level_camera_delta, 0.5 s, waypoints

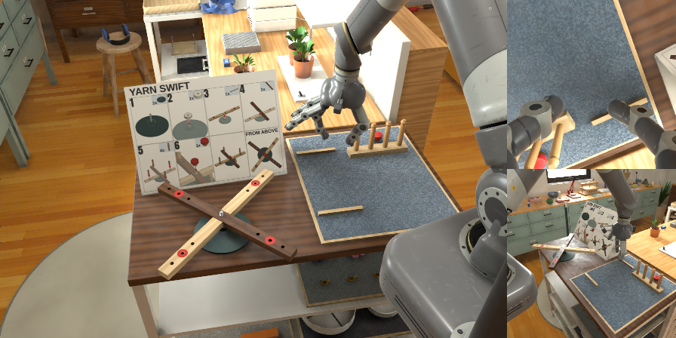R 197 742 1037, -7 100 1, -94 -7 34, 46, tips 0 -42 176, 30 124 157, 0 28 178, -30 124 157. Base. Camera 885, -2 64 77, 100 4 0

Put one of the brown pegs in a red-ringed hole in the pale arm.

R575493575501543500478t500512499i500500501m500495499r500500501 B500500500
